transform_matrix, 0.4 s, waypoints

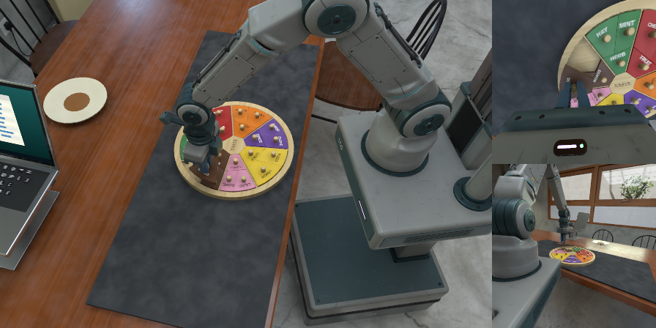R 532 -35 812, 0 0 -100, -44 -90 0, 11. Base. Camera 499 556 1661, -7 -56 -82, -99 13 -1
matrix: 0.896 -0.444 -0.001 0.532 -0.444 -0.896 0.003 -0.035 -0.002 -0.002 -1.000 0.812; gripper: 0.011
base: 0.000 0.000 0.000

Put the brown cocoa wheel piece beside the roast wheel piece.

matrix: 0.701 -0.713 0.004 0.560 -0.713 -0.701 -0.005 -0.070 0.007 0.001 -1.000 0.802; gripper: 0.001
